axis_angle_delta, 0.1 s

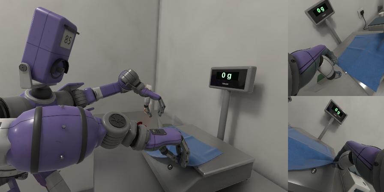R 670 53 1042, 43 32 -84, 68 51 54, 0, tips 14 41 125, 18 51 126, 3 48 125, -12 47 122. L 513 277 1090, 17 4 -99, -89 -42 -17, 30, tips 15 -24 124, 21 -69 125, 4 -69 125, -12 -70 122. Camera 713 -319 1290, -40 90 -17, 91 41 4

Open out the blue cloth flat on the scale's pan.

right position: 0.0 0.0 0.0; rotation: 0.34 0.80 0.50 0.1; thumb: 0.3 2.3 -1.0; index: 0.1 -1.7 -0.7; middle: 0.2 -0.6 -0.4; ring: 0.0 0.1 0.0
left position: 4.6 -0.7 1.0; rotation: 0.25 0.69 -0.68 4.8; gripper: 3.1; thumb: 0.0 0.0 0.0; index: 0.0 -0.1 0.0; middle: 0.0 0.0 0.0; ring: 0.0 0.1 0.0
